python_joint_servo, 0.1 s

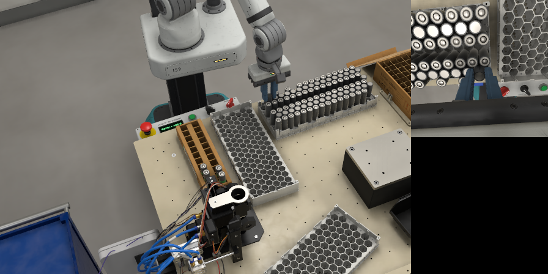R joints -26 21 117 0 42 17, 472 198 85, 0 0 -100, 14 -99 0, 17. Torso joints 430. Camera 1484 -107 1144, -65 6 -76, 21 97 -9
arm.servo_j([-0.447, 0.375, 2.034, 0.000, 0.737, 0.305])
arm.gripper.move(0.017)
torso.move(0.430)

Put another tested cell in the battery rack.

arm.servo_j([-0.448, 0.379, 2.036, 0.001, 0.730, 0.306])
arm.gripper.move(0.000)
